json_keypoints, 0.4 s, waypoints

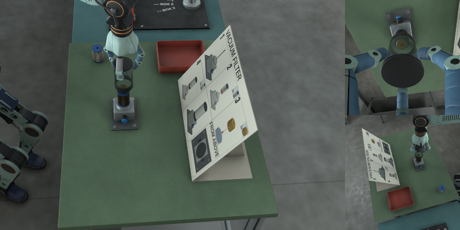R 582 -33 223, 0 0 -100, 94 -35 0, 52, tips 0 -34 146, 29 17 146, -30 17 146. Camera 925 -907 1201, -12 60 -79, 96 28 6
{"arm": {"points": [581.7, -32.9, 342.8, 548.2, -19.8, 222.8, 615.6, -45.2, 222.8], "thumb": [0.0, -34.0, 146.1], "index": [29.2, 17.2, 146.3], "middle": [-29.6, 17.2, 146.2]}}

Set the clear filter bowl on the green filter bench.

{"arm": {"points": [572.8, 29.7, 337.7, 550.3, 48.4, 217.9, 594.8, 12.6, 217.6], "thumb": [0.0, -12.4, 137.9], "index": [2.0, 0.7, 132.8], "middle": [-2.3, 1.7, 133.1]}}
